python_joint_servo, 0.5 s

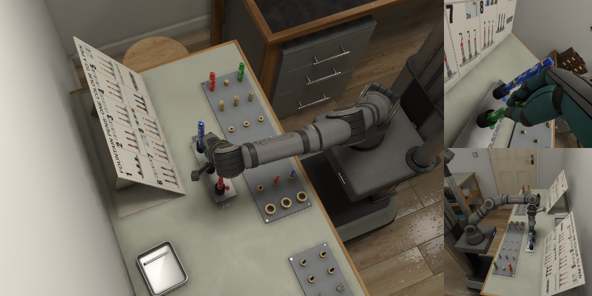R joints -31 49 -50 50 -2 93 90, 565 -23 963, 0 0 -100, -11 -99 0, 3, tips 13 31 104, 18 44 105, 3 49 106. Torso joints 432. Base. Camera 776 476 2148, -19 -39 -90, -92 38 3
arm.servo_j([-0.546, 0.858, -0.867, 0.868, -0.034, 1.631, 1.575])
arm.gripper.move(0.003)
arm.move_thumb(0.013, 0.031, 0.104)
arm.move_index(0.018, 0.044, 0.105)
arm.move_middle(0.003, 0.049, 0.106)
torso.move(0.432)
base.move(0.000, 0.000, 0.000)

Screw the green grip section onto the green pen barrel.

arm.servo_j([-0.548, 0.855, -0.867, 0.869, -0.034, 1.633, 1.573])
arm.gripper.move(0.009)
arm.move_thumb(0.013, 0.028, 0.104)
arm.move_index(0.019, 0.048, 0.106)
arm.move_middle(0.003, 0.052, 0.106)
